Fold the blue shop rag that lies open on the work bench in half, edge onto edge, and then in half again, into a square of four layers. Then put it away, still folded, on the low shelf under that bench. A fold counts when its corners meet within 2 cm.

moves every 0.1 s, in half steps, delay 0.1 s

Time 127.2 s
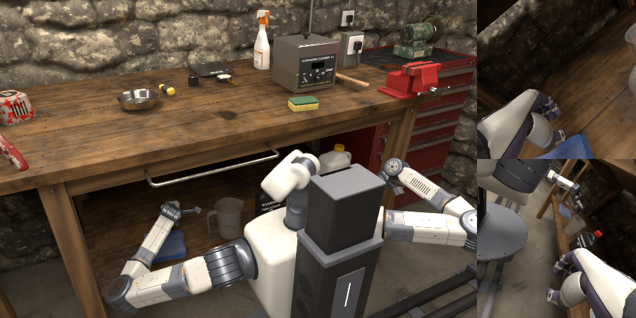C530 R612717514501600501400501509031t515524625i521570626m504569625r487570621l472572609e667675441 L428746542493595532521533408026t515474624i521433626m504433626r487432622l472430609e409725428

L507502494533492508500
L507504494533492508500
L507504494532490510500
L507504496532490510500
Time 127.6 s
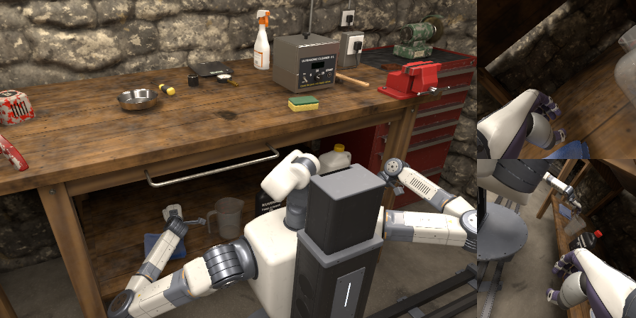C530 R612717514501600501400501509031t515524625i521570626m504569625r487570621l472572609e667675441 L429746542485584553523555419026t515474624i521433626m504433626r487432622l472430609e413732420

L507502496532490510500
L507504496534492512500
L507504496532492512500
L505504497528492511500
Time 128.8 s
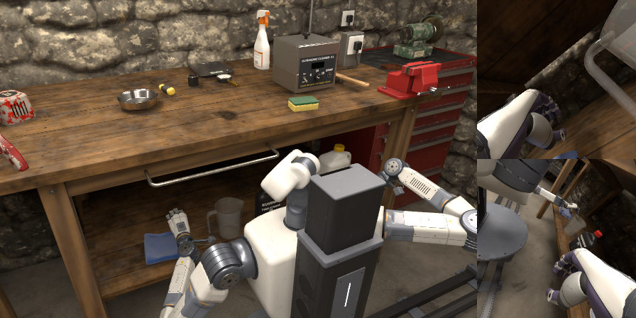C530 R612717514501600501400501508031t515524625i521570626m504569625r487570621l472572609e667675441 L431745541467553578520585451026t515474624i521433626m504433626r487432622l472430609e439758411

L496500499483502492500m500494500
L492498500475506490500
L492500500470508487500r500498500
L489500499466506488500
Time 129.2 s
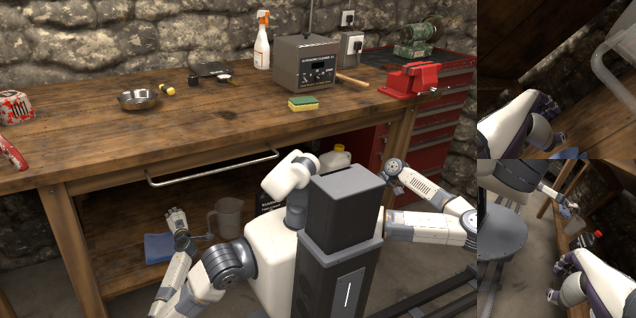C530 R612717514501600501400501509031t515524625i521570626m504569625r487570621l472572609e667675441 L429746541472564571523577440036t515478624i521428626m504427626r487427622l472425609e431752412

L491502498466506488500
L489500499466506488500
L489502499466508488500
L489502499466508488500
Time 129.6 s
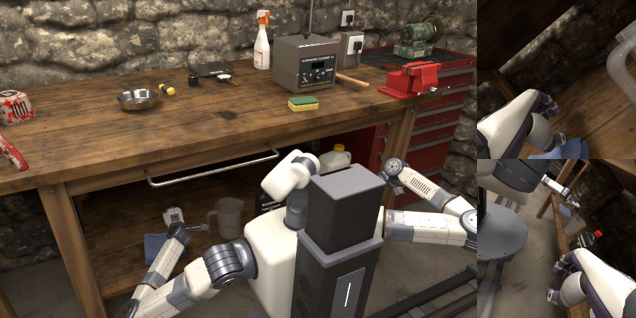C530 R612717514501600501400501508031t515524625i521570626m504569625r487570621l472572609e667675441 L428747540481582554526558422036t515479624i521428626m504427626r487426622l472425609e417738416

L492502500466506488500
L492502500464506489500
L492502500464506489500
L490502501466506490500
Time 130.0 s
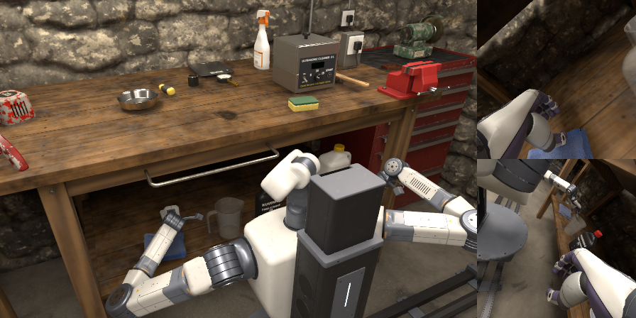C530 R612717514501600501400501508031t515524625i521570626m504569625r487570621l472572609e667675441 L426748539490594533525534410036t515479624i521428626m504427626r487426622l472425609e411729423

L492504502466508490500
L492504502466508490500e492472546
L492504502464506491500
L492502500469506494500
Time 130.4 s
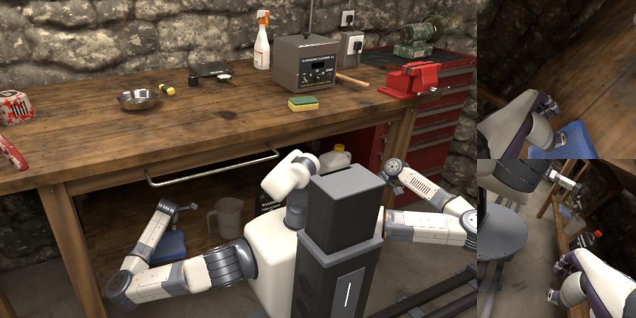C530 R612717514501600501400501508031t515524625i521570626m504569625r487570621l472572609e667675441 L425749538498600509522509403036t515479624i521428626m504427626r487426622l472425609e409723431

L494502502474506495500
L496502501481504497500
L496506501485502498500
L496524501487500497500
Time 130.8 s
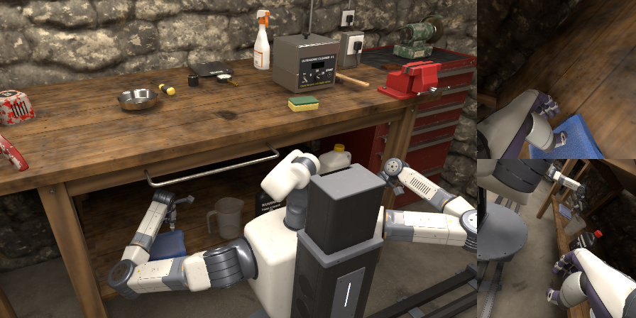C530 R612717514501600501400501508031t515524625i521570626m504569625r487570621l472572609e667675441 L424750538501600491519491402036t515479624i521428626m504427626r487426622l472425609e409720439

L499544502489500497500
L501548502491500498500
L500538500
L500522500
